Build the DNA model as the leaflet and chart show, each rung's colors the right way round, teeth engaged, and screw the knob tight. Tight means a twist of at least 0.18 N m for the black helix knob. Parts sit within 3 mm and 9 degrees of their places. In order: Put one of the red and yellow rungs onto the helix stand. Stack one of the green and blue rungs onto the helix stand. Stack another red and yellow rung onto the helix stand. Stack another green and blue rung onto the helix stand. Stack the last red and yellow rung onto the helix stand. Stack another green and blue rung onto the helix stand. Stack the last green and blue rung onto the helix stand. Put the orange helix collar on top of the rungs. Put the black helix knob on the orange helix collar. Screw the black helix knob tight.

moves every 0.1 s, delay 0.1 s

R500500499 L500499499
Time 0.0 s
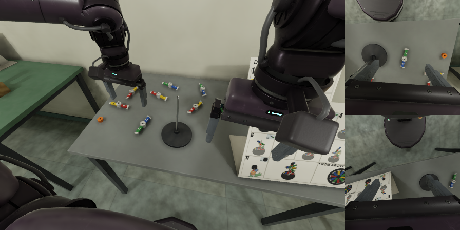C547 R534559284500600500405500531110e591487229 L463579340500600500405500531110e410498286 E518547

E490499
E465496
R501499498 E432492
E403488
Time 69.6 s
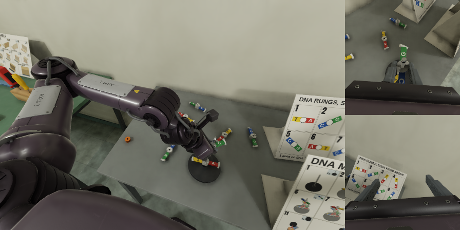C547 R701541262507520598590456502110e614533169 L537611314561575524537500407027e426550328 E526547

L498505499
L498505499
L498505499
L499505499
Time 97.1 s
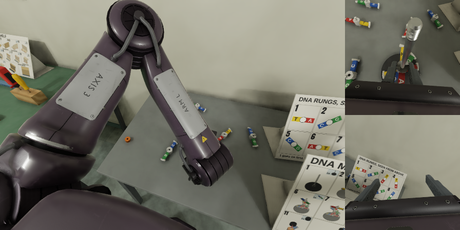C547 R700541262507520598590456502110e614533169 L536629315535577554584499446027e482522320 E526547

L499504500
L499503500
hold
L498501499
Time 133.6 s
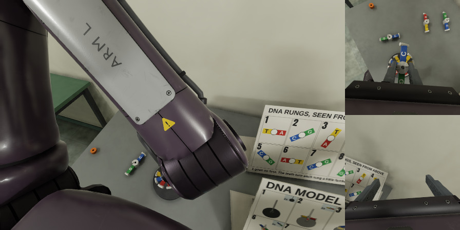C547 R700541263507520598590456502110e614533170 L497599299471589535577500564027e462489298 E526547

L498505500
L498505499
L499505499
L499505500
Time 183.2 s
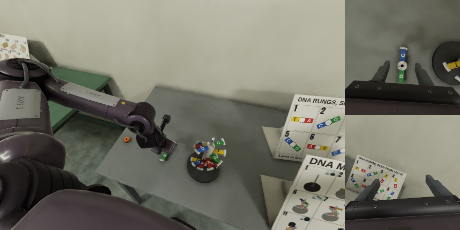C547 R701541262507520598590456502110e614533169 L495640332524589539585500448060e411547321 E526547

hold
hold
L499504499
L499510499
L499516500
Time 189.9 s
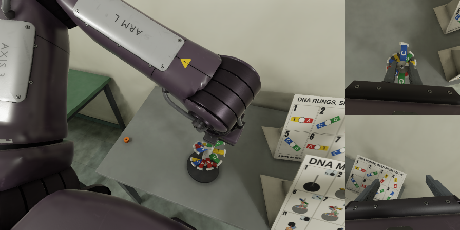C547 R700541262507520598590456502110e614533169 L535593314524589538585500447027e455502314 E526547

L497499500
hold
L498500500
L499502500
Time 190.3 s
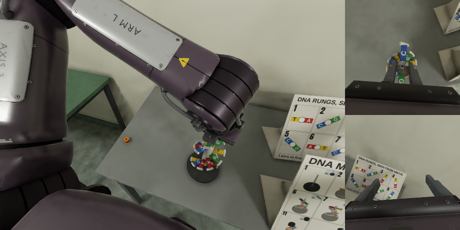C547 R700541262507520598590456502110e614533169 L534593315524589538585500447027e455502314 E526547

L499504500
L498504500
L498504499
L498504499
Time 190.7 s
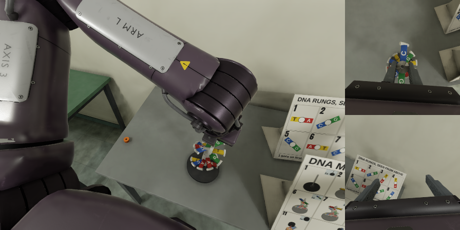C547 R700541262507520598590456502110e614533169 L534595315524589538585500447027e455503315 E526547

L499505500
L499505500
L499503500
L498502499
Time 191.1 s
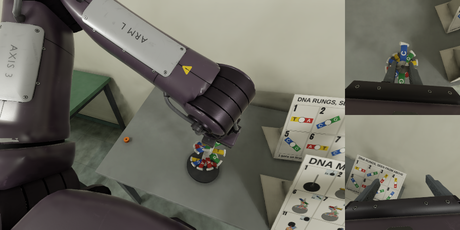C547 R700541262507520598590456502110e614533169 L534597315524589538585500447027e456504315 E526547

L498501499
L498501499
L499501500
L499502500
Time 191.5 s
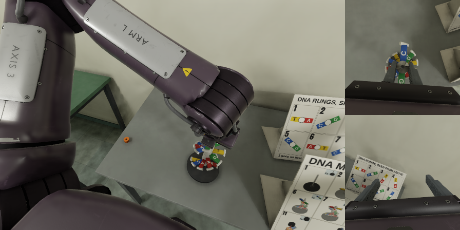C547 R700541262507520598590456502110e614533169 L534598315524589538585500447027e457504316 E526547

L498503500
L498504499
L498505499
L498505500
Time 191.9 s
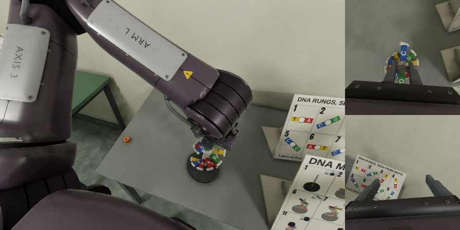C547 R700541262507520598590456502110e614533169 L534600315524589538585500447027e457505316 E526547

L498505500
L498505499
L498505499
L498505500
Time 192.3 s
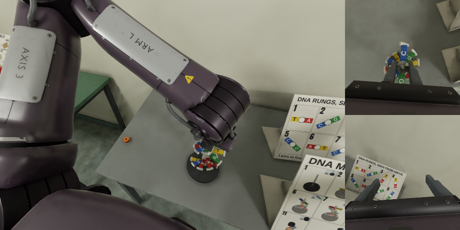C547 R700541262507520598590456502110e614533169 L534602315524589538585500447027e458506317 E526547

L498504500
L498503499
L498502499
L498502499
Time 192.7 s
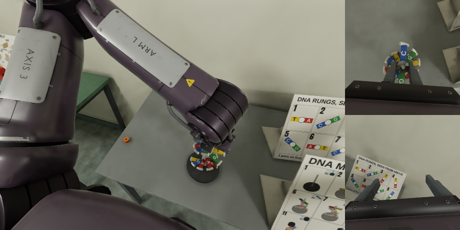C547 R700541262507520598590456502110e614533169 L534604315524589538585500447027e459507317 E526547

hold
L498501499
L498502499
hold
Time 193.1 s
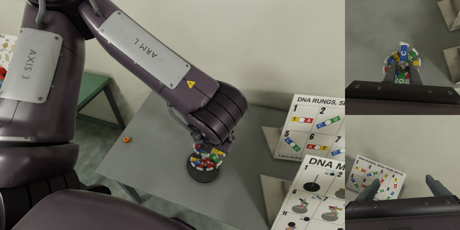C547 R700541262507520598590456502110e614533169 L534605315524589538585500447027e460507318 E526547

L498501500
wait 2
L498501500
hold
L498502500
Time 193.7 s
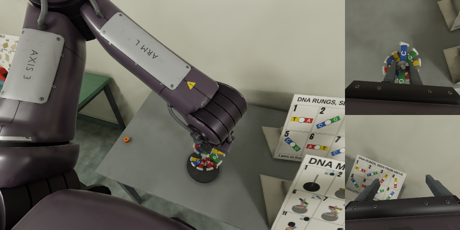C547 R700541262507520598590456502110e614533169 L534605315524589538585500447027e460508318 E526547

hold
L499499500500500500500
L498500500
hold
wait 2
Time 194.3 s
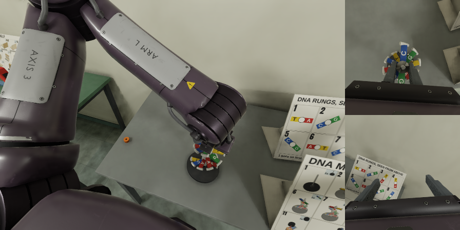C547 R700541262507520598590456502110e614533169 L534605315525589538585500447027e460508318 E526547

hold
L498500499500500500533
hold
hold
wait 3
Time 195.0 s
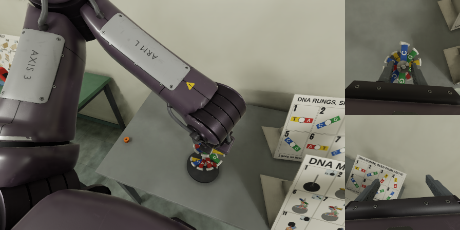C547 R700541262507520598590456502110e614533169 L534606315524589538585500447048e460508318 E526547

hold
L499494500
L499485500
L499478499
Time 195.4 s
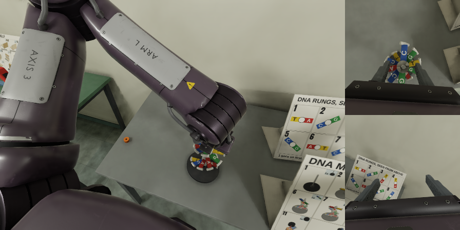C547 R700541262507520598590456502110e614533169 L534605315524589538585500447060e459508318 E526547

L499475499
L498477500
L499482500
L499489500
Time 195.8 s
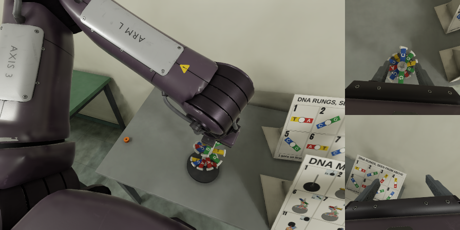C547 R700541262507520598590456502110e614533169 L534595315525589538585500447060e455504316 E526547

hold
hold
hold
hold
L490498503500501500500
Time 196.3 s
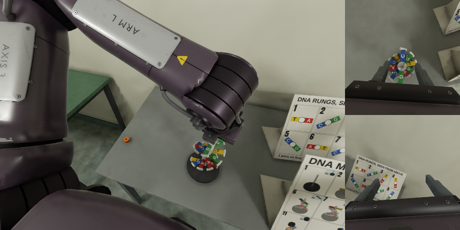C547 R700541262507520598590456502110e614533169 L534592315525589538585500447060e454503315 E526547

L480497507500503500500
L470497512500504500500e463505501
L463497516500505500500e453508500
L460497516500505500500
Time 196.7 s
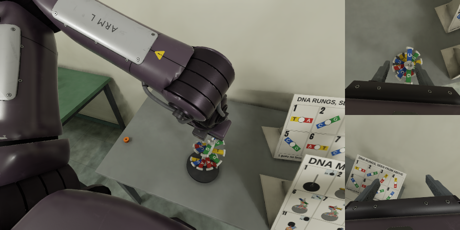C547 R700541263507520598590456502110e614533169 L527592318526589537583500444060e443505316 E526547

L460499515500505500500
L461503515500505500500
L461505515500505500500
L461507514501505500500
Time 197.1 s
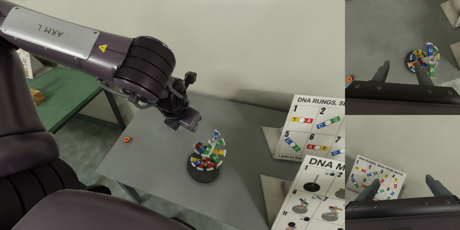C547 R701541262507520598590456502110e614534169 L510592325529589535578499437060e420514314 E526547

L461510513500505500500
L461513513500505500500
L461515513500505501500
L461517512500505501500
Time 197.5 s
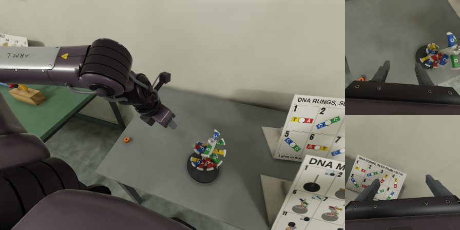C547 R701541262507520598590456502110e615534170 L494596331532589533573499431060e398532307 E526547

L462518512500505500500
L463519511501505500500
L464520511501504500500
L464521511500504500500e486526466
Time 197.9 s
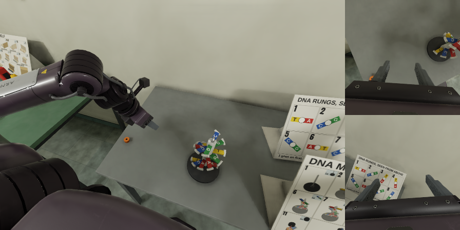C547 R701541262507520598590456502110e615534170 L478604336534589530567500426060e385553292 E526547

L465522510500504500500e490516468
L465524510500504501500e491510470
L466524511501503500500e495508474
L468527510500503500500e496508478
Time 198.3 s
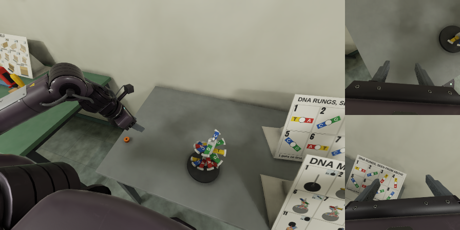C547 R701541262507520598590456502110e615534170 L463614341536589528562500422060e380562278 E526547

L471530509500503500500e498506484
L473532509e498504486
L475532508501502500500e499502490
L478529506e499501492
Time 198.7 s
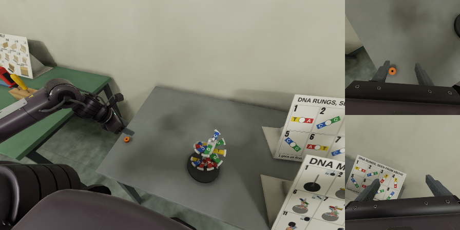C547 R701541262507520598590456502110e615534170 L450627346537589526559499419060e379565269 E526547

L482524504500501500500e500501497
L487518503500501500500
L491513502
L495507500
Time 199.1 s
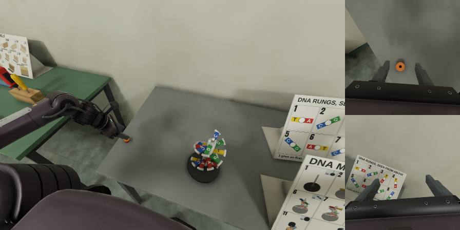C547 R701541262507520598590456502110e615534170 L443638348538589526557500418060e379565267 E526547

hold
hold
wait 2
L500500500
hold
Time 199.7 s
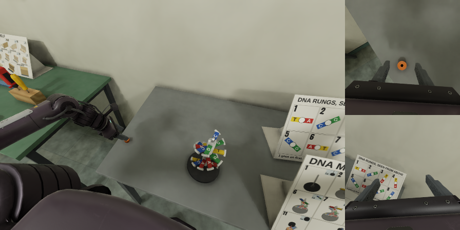C547 R701541263507520598590456502110e615534170 L441640348538589526557500418060e379565267 E526547

hold
L500500499
hold
hold
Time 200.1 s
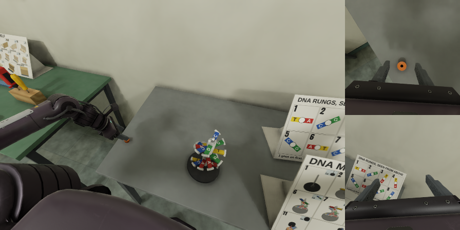C547 R701541262507520598590456502110e615534170 L442640348538589526557500418060e379565267 E526547

L499504499
L499510499
L499516500
L499519500
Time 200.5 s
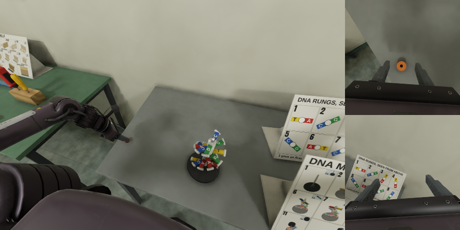C547 R701541262507520598590456502110e615534170 L442643348538589526557500418060e379565268 E526547

L499519500e500491509
L499516499e500488510
L499511499e500490508
L499508499e501495507
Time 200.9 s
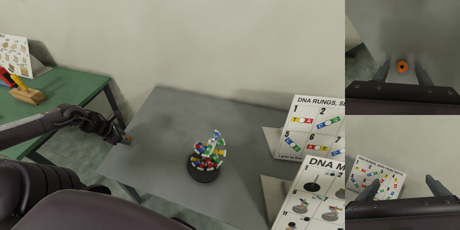C547 R701541262507520598590456502110e615534170 L442651348537589525557500418060e379562271 E526547

Le500497503
hold
hold
L499500500500500500460
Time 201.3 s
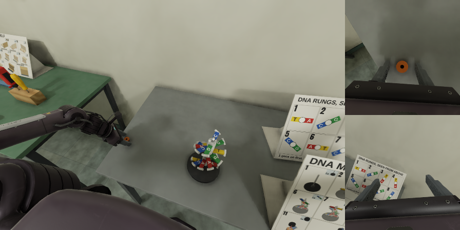C547 R701541262507520598590456502110e615534170 L442652348538589526557500418060e379560272 E526547

L499500500500500500460
L499500500500500500460
hold
L499500499500500500460
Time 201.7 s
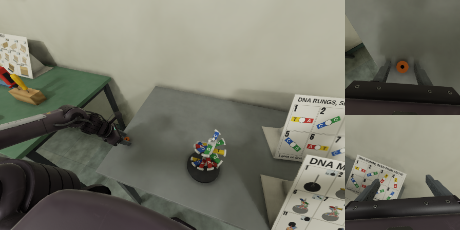C547 R701541262507520598590456502110e615534170 L442652348537589526557500418049e379560273 E526547

L499499499500500500460
L499499499500500500473
hold
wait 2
L500491499
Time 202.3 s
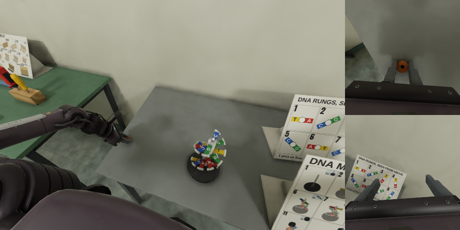C547 R701541262507520598590456502110e615534170 L442652348537589526557500418027e379560273 E526547

L500480499
L501469499
L504461497e499505490
L511460495
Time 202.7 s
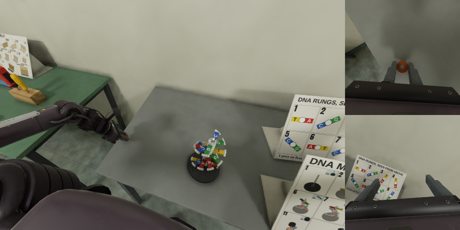C547 R701541262507520598590456502110e615534170 L442644348537589526557500418027e378560270 E526547

L519463493
L527468491
L531472490
L534475489
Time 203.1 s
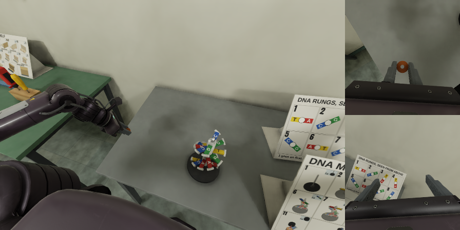C547 R701541263507520598590456502110e615534170 L450629345537589526557500418027e378561270 E526547

L535477488
L536479487
L537480488
L537480488
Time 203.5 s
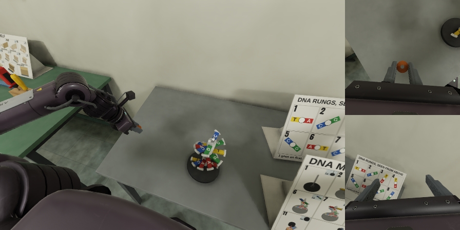C547 R701541263507520598590456502110e615534170 L466618340537589526557500418027e380557279 E526547

L537480487
L536479487
L534478487
L533475488
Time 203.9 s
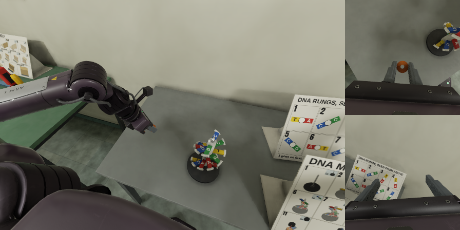C547 R701541262507520598590456502110e615534170 L483609335537589526557500418027e387551295 E526547

L532473489e528473532
L531472490e528470528
L531472490
L532474488
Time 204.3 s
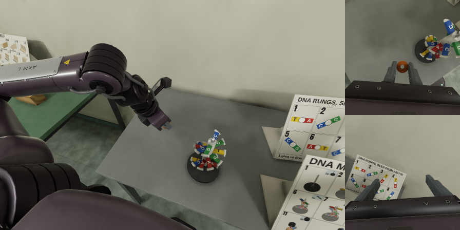C547 R701541262507520598590456502110e615534170 L497598330537589526557500418027e398540309 E526547

L534477487
L537485485
L539493482e544471515
L538500481e545470509
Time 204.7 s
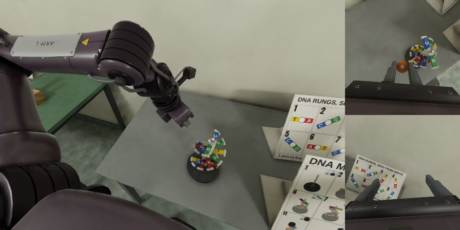C547 R701541262507520598590456502110e614534170 L513589325537589526557500418027e415528319 E526547

L536504481e545477508
L531507483e542488508
L524508487e535494506
L517508491
